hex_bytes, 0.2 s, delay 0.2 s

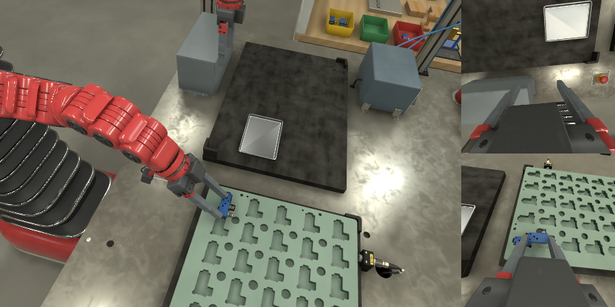R 19 629 339, 64 75 -14, -21 0 -98, 43. L 22 511 755, 0 100 0, -24 0 -97, 80. Camera 700, 6 79 61, 100 -7 0

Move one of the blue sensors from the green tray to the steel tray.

84D59684585C810784964800800800800800800000
